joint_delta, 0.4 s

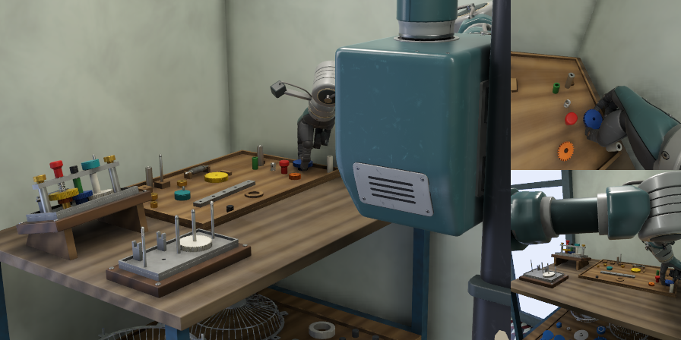R joints 102 68 -123 83 -122 48 -97, 608 -485 29, 13 9 -99, 69 -72 3, 21, tips 15 22 124, 15 72 125, 7 44 65, -10 41 58, -21 40 52. Torso joints 630. Camera -471 956 518, 62 -74 -27, -77 -64 -3

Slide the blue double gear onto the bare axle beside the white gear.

R532495468501514499498485t500511498i501489498m500501498r499502498l500502498 T497
